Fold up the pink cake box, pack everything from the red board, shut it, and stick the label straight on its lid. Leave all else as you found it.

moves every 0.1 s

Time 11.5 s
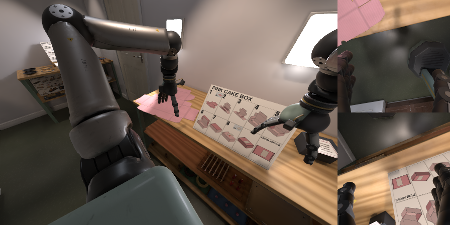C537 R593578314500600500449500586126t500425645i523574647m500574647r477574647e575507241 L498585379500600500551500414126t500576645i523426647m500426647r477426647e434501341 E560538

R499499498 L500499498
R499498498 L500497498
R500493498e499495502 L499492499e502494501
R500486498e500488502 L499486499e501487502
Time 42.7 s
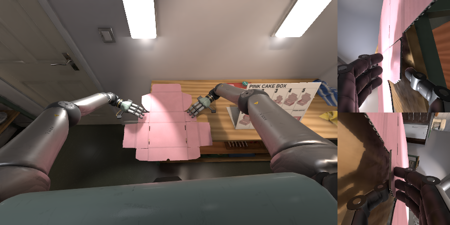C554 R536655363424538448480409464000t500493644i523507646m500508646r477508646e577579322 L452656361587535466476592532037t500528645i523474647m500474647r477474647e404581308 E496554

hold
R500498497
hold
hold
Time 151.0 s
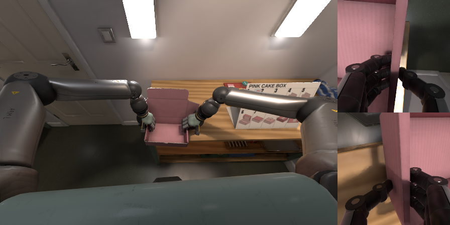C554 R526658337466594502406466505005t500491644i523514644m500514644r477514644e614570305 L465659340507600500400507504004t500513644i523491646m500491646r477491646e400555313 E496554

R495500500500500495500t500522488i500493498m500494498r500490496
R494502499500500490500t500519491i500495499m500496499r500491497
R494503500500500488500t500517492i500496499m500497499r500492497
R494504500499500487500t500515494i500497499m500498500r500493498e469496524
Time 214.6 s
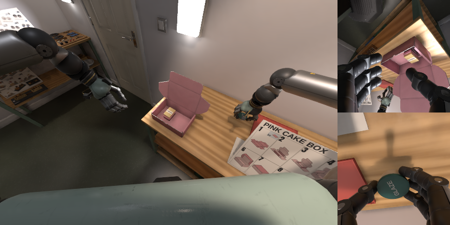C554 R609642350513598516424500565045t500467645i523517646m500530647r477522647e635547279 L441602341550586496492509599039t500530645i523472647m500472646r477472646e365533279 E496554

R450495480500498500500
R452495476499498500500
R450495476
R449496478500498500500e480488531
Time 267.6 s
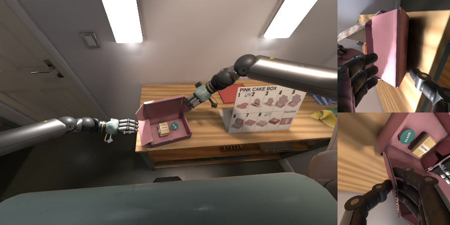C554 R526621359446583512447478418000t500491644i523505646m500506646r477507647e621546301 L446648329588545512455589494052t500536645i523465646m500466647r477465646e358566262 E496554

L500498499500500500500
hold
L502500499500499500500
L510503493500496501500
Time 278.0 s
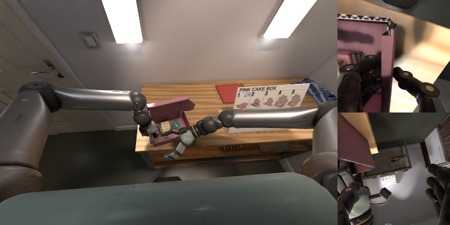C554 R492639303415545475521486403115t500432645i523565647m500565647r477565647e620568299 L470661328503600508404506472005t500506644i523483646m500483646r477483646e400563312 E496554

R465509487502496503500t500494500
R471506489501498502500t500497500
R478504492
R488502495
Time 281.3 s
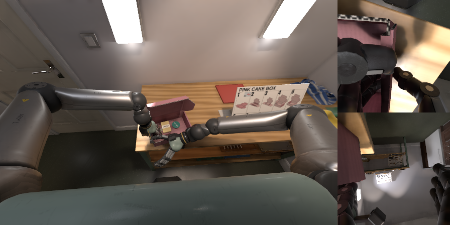C554 R481647300413542475525495403125t500428646i523571647m500571647r477571646e610579305 L469661329503600509404506472005t500505644i523483647m500483646r477483646e400563313 E496554

hold
R503514501
R503515501e494501505
R504516501
R504516501t500496498
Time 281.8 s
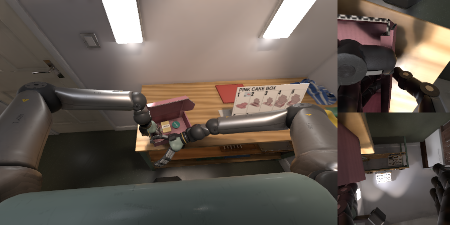C554 R481647300412541475525496403125t500428645i523571647m500571647r477571646e610578306 L469661329503600509404506472005t500505644i523483647m500483646r477482646e400563313 E496554

hold
R504516501t500495498
hold
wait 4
Lt500497499i500503499m500502500r500502500
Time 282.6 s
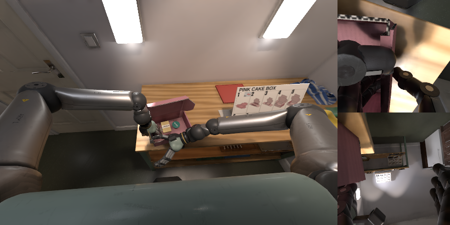C554 R481647300412541475526497403125t500428645i523571647m500571647r477571646e610579306 L469661329503600509404506472005t500505644i523483647m500483646r477482646e400563313 E496554

Lt500499500i500501500m500501500r500501500
Lt500501500i500499500m500499500r500499500
hold
Lt500501500i500499500m500499500r500499500
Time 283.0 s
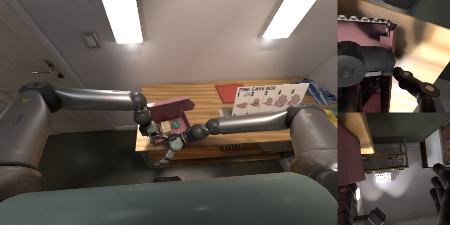C554 R481647300412541475526497403125t500428645i523571647m500571647r477571646e610579306 L469661329503600508404506472008t500507644i523481647m500481647r477481646e400563313 E496554

Lt500501500i500499500m500499500r500498500
Lt500506500i500495500m500495500r500495500
Lt500514500i500493500m500492500r500492500
Lt500514500m500494500r500494500
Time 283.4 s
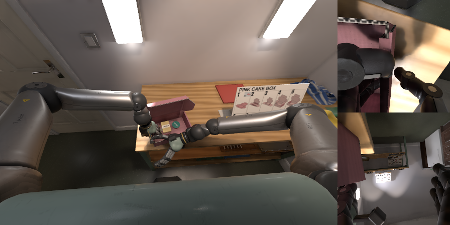C554 R481647300412541475526497403125t500428645i523571647m500571647r477571646e610579306 L469661329503600508404505472017t500512644i523477647m500477647r477477646e400563313 E496554

Li500498499m500497500r500497500
Li500501499m500501500r500500501
Lt500503501i500502500r500502500
Li500502500m500502500
Li500503500m500503500r500503500
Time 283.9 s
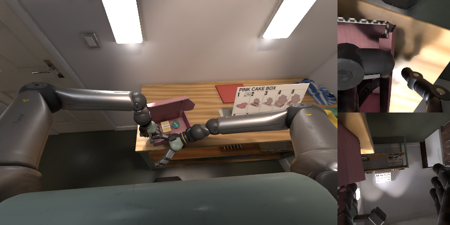C554 R481647300412541475526497403125t500428645i523571647m500571647r477571646e610579306 L469661329503600508404505472029t500522645i523477647m500476647r477475647e400563313 E496554

Lm500503500r500503500
Lr500503500
R503513501
R502507500
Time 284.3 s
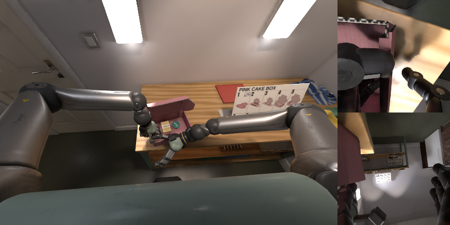C554 R481647300413542475526496403126t500427645i523571647m500571647r477571646e610578306 L469662329503600508404505472027t500523645i523479646m500478647r477478647e400563313 E496554

R501502500
R500497500
R500492500t500496499
R500487499
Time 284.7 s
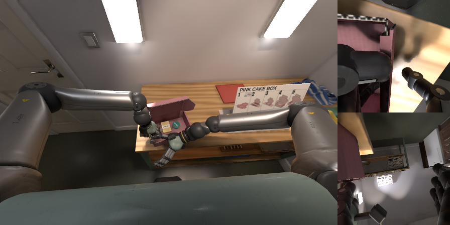C554 R482644299414544474524489404126t500425644i523571647m500571647r477571646e610577305 L469661328503600508404505472027t500523645i523479646m500478647r477479646e400563311 E496554

R499487498t500499500
R499493498t500503501
Rt500504501
hold
hold
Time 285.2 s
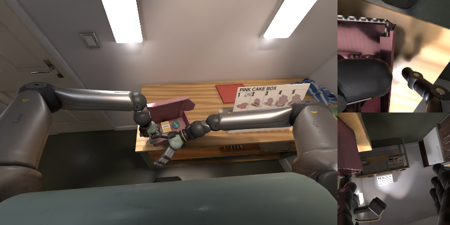C554 R481641299414544473524488404126t500427645i523571647m500571647r477571646e611575305 L469661328503600508404505472027t500523645i523479646m500478647r477479646e400563312 E496554

hold
hold
R500501498
hold
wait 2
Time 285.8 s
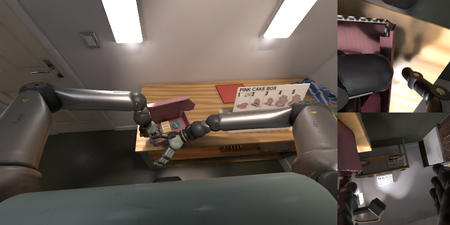C554 R481642298414544473524487404125t500428645i523571647m500571647r477571646e611576305 L469661328503600508404505472027t500523645i523479646m500478647r477479646e400563312 E496554

R510497502 L502499500t500496500i500503500m500503500r500503500
R522494506 L504499500t500494500i500505500m500505500r500505500
R528493508500502500500 L504499500m500505500
R529495508500504500500 Lt500494500i500505500m500505500r500505500
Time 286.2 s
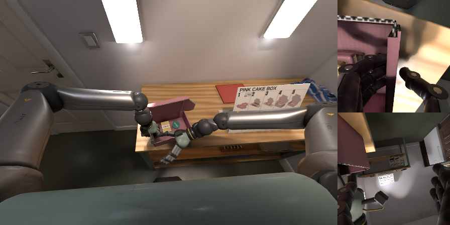C554 R489640301414544474522487403125t500428645i523571647m500571647r477571646e617572301 L471661328503600508404505472018t500518645i523482646m500482647r477482647e401563312 E496554

R530497509500505500500e520488481 L500499499t500494500i500505500m500505500r500505500
R531498510500506500500e521487479 Lt500494500i500505500m500505500r500505500
R531499511500506500500 Lt500494500i500505500m500505500r500505500
R531499511500506500500 L498500500t500494500i500505500m500505500r500505500
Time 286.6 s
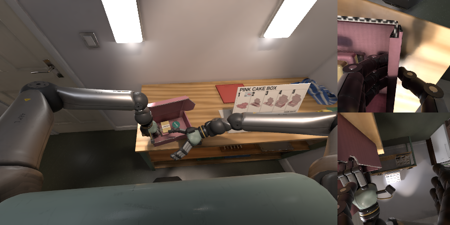C554 R505639307412544483513487402125t500428645i523571647m500571647r477571646e626567291 L471661328503600508404505472007t500512646i523487647m500488647r477488647e401563312 E496554

R531499512500507500500 L496500504500503500500t500496498i500502499m500502499r500502499
R530499511500507500500 L494500509500506500500t500491495i500504498m500504498r500504498
R529500511500506500500 L492500512500507500500t500485491i500507496m500507496r500507496
R527501511500505500500 L491499513501507500500t500484491i500509496m500508496r500508496e497494499
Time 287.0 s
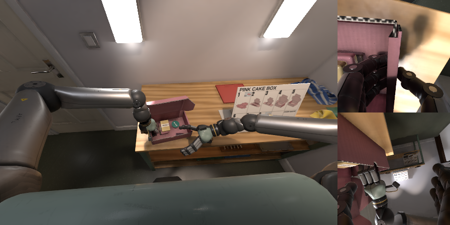C554 R518639312411544491503487401125t500428645i523571647m500571647r477571646e633563280 L468661333504600508402505480004t500511644i523488646m500488646r477489646e400562312 E496554

R523503510 L492499512501508500500t500484492m500509497r500508497
R519505509500501500500 L493498512500508500500
R515507508 L493498511500507500500
R512506507 L493498510500506500500
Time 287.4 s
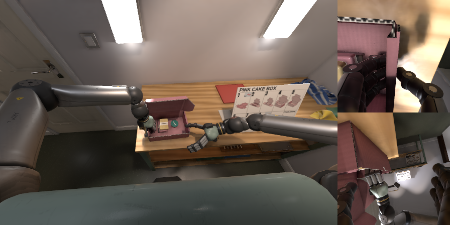C554 R525641316410544493501487401125t500428645i523571647m500571647r477571646e635562277 L466661337504600507401505490004t500510644i523488646m500489646r477489646e398560311 E496554

R507503503 L495499505
hold
L499499499
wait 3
R499499500
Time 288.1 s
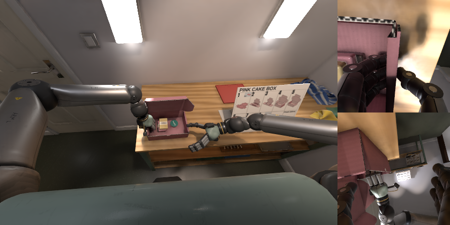C554 R527642317410544493502487401125t500428645i523571647m500571647r477571646e635562276 L465661339504600507400505492004t500510644i523488646m500489646r477489646e398560311 E496554

R498499500 L498498499
hold
L499499499
hold
hold
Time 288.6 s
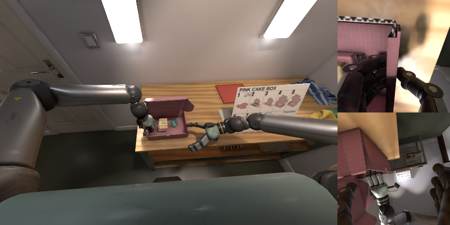C554 R527642317410544493502487401125t500428645i523571647m500571647r477571646e635562277 L464661339504600507400505492004t500510644i523488646m500489646r477489646e398560311 E496554

R501504499
R502508500501499500500
R501510500
R500510499500499500500
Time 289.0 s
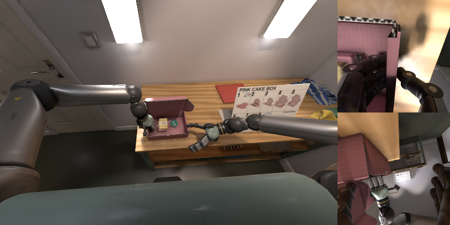C554 R528645318410543492503488401125t500428645i523571647m500571647r477571646e634563278 L464661339504600507400505492004t500510644i523488646m500489646r477489646e398560311 E496554

R501510498
R502512498
R502514498 L499499499500501500500
R503516498
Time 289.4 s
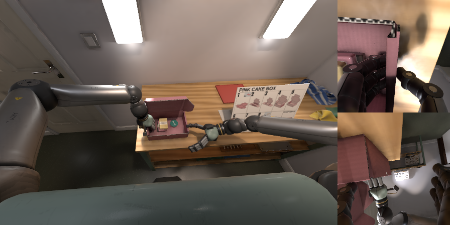C554 R528646319410542493504492400125t500428645i523571647m500571647r477571646e634565279 L465661340504600507400505493004t500510644i523488646m500489646r477489646e398560312 E496554

hold
Rt500499500
hold
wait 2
Rt500498500
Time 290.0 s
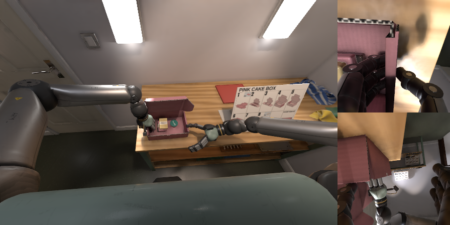C554 R528647319409542494504496400125t500428645i523571647m500571647r477571646e634565279 L465661340505600507400505493004t500510644i523488646m500488646r477489646e398560312 E496554

Lt500485493m500509496
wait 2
R502507498t500498499 Lt500492497i500505498m500505498r500504498
R501502499 Lt500499500i500501500m500500501r500501500
R500497499 Lt500501500i500499500m500499500r500499500
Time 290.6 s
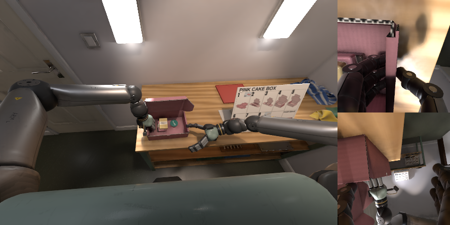C554 R528646318410543493504493400125t500428645i523571647m500571647r477571646e634564279 L464661339504600507400505493006t500511645i523487647m500487647r477488646e398560312 E496554

R501491498
R502486497 Lt500501499i500499499m500499499r500499499
R501483498
R500488498t500501500 Lt500505500i500496500m500495500r500495500
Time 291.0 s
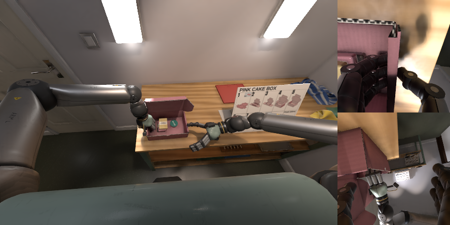C554 R528642317410544492503488401126t500427645i523571647m500571647r477571646e635562276 L464661339504600507400505493009t500513645i523486646m500486646r477487646e398560311 E496554

Lt500511500i500492500m500492500r500491500
R499499499 Lt500514500i500489500m500490500r500489500
Lt500512500i500490500m500491500r500490500
Lt500507500
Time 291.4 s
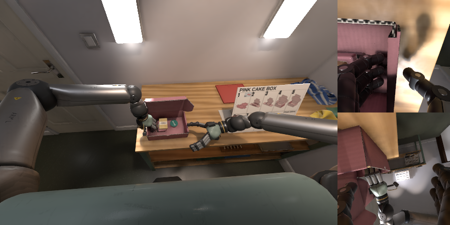C554 R528641317410544492503487401125t500428645i523571647m500571647r477571646e636562276 L464661339504600507400505493032t500526645i523475646m500476646r477475646e398560311 E496554

Li500498500
R500498498t500502500i500499500m500499500r500498500 L500498498
R506492499t500505500i500495500m500495500r500494500 L500488494
R511486501500501499500t500508500i500492500m500492500r500491500 L501476490
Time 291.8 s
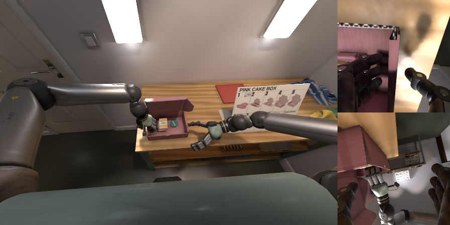C554 R530639317410544492503487401118t500431645i523567647m500567647r477566647e636561274 L465657337504600507400505493036t500528645i523473646m500474647r477473646e397559311 E496554

R512482506500503497500t500510500i500490500m500490500r500490500 L501466486
R511482510499505495500t500510500i500490500m500490500r500490500 L500462484501501499500e493472498
R508482514498508493500i500490500m500490500r500490500e503496496 L498466486505506497500e487467493
R505483515498509492500t500506500i500489500m500489500r500489500e503490495 L497476488508511495500e480479487
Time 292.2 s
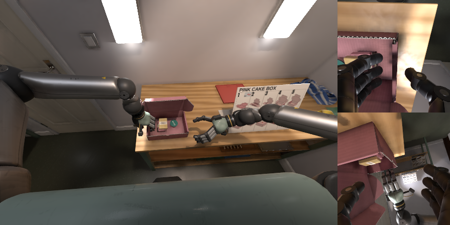C554 R535631323414551499492485401096t500441645i523555647m500555647r477554647e638557269 L465643332508599513400508500036t500528645i523473646m500474647r477473646e393548309 E496554

R504485515499510492500t500506500i500489500m500489500r500489500 L497487492508510496500
R503485516499510492500t500507500i500489500m500489500r500488500 L497495496507508497500
R504485516499510492500t500508500i500489500m500489500r500488500 L498498498507508497500
R504485517499510493500t500509500i500489500m500489500r500488500 L499499497507507497500e485510489
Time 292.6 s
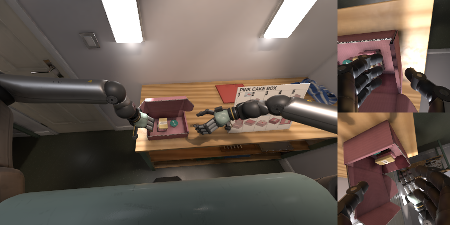C554 R537625331421561511476486404075t500448645i523542647m500542647r477540647e639553267 L464640331515596522402512514036t500528645i523473646m500474647r477473646e386546304 E496554

R502484520498511492500t500509500i500489500m500489500r500488500 L498497497507506498500
R501485521498511492500t500510500i500488500m500489500r500490500 L497496497507506498500
R499484522499510492500t500510500i500495500m500495500r500495500 L496497498508506498500
R498483522499509492500t500509500i500495500m500494500r500496500 L496497498508506498500
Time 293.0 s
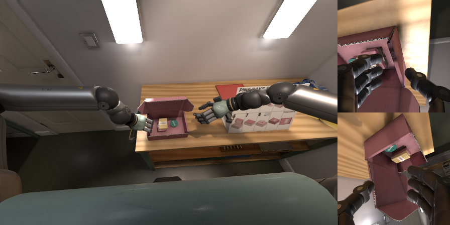C554 R538619341431570521460487409055t500459646i523531647m500531647r477530647e638551271 L463639330520593531404513524036t500528645i523473646m500474647r477473646e380549299 E496554

R496484520499509492500t500510500i500497500r500498500 L496495498508506498500
R496485519499509492500t500510500 L495494498508506499500
R496485517500508493500t500504499i500496499m500496499r500497500 L494493498509506500500
R497488514501507495500i500499499m500500499r500499500 L493491499508506500500
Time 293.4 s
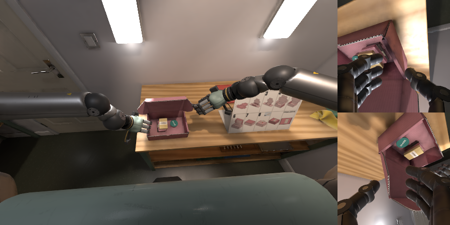C554 R537613349442577528447491415042t500467645i523527647m500527647r477527647e635548279 L462637330524588540407510534036t500528645i523473646m500474647r477473646e374551293 E496554

R498492508501505497500t500503500 L491487501507508500500
Ri500501500m500501500r500501500 L489483504506510500500
Rt500503500 L488481505506510500500
L488480505505509500500
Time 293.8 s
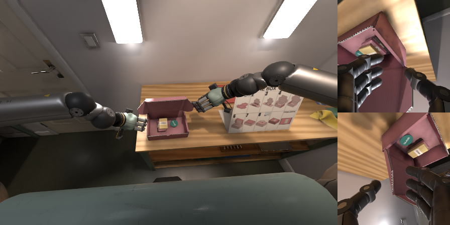C554 R537612351445578530445493417041t500469645i523528646m500528646r477527647e634548281 L458630332529585544412506546036t500528645i523473646m500474647r477473646e366550283 E496554

L490479507503510499500
L493477509501511498500
L493475509500511498500
L493475510501512498500
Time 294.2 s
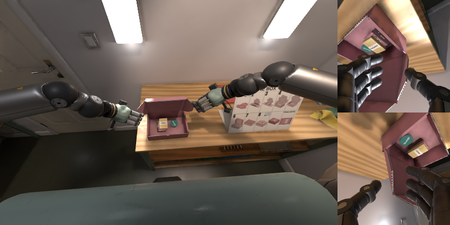C554 R537612351445578530445493417040t500470645i523528646m500528646r477527647e634548281 L454621336538583541420507560036t500528645i523473646m500474647r477473646e361547274 E496554

L494476518504514496500
L494479524506514495500
L496486517505509497500
L499495506
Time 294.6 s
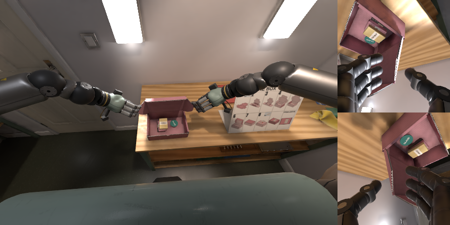C554 R537612351445578530445493417040t500470645i523528646m500528646r477527647e634548281 L452612344549578538433506574036t500528645i523474646m500474647r477473646e359546270 E496554

hold
hold
L500499498
hold
hold
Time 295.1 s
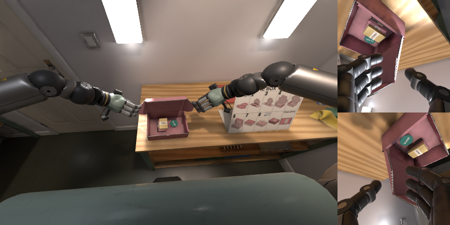C554 R537612351445578530445493417040t500470645i523528646m500528646r477527647e634548281 L452612344549578538433506574036t500528645i523474646m500474647r477473646e359546270 E496554

hold
hold
R493506507497500499500 L504506508497501500500e508497515
R486513515494500499500 L507513516494502500500e513497526
R484517516494499500500 L509517518
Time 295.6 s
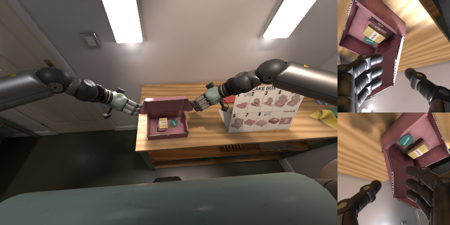C554 R534614355445579527444490417040t500470645i523528646m500528646r477527647e631547288 L454614348549580534434509574036t500528645i523474646m500474647r477473646e361545276 E496554

R485517512 L510518513498501500500
R487515506499500500500 L510516507
R489512502 L509512503500500500500
R493507500 L505507500
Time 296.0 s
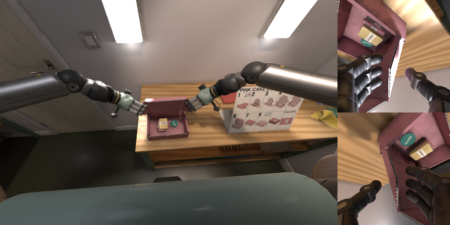C554 R528621358445580524445487418040t500470645i523528646m500528646r477527647e626550295 L458622352550581532435511575036t500528645i523474646m500474647r477473646e365547282 E496554

hold
hold
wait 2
Rt500502500i500499500m500499500r500498500 Lt500499500m500502500
Rt500505500i500496500m500495500r500495500 Lt500495500i500504500m500505500r500504500
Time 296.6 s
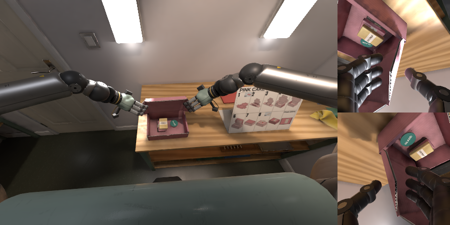C554 R528622358445580524445487418040t500470645i523528646m500528646r477527647e626550295 L458623352550581532435511575036t500528645i523474646m500474647r477473646e366548282 E496554

Rt500505500r500495500
R500500499t500505500i500496500m500495500r500495500 Li500504500m500505500
Rt500505500i500496500m500495500r500495500 Lt500496500i500504500m500505500r500504500
Rt500505500i500496500m500496500r500495500 Lt500496500i500504500m500505500
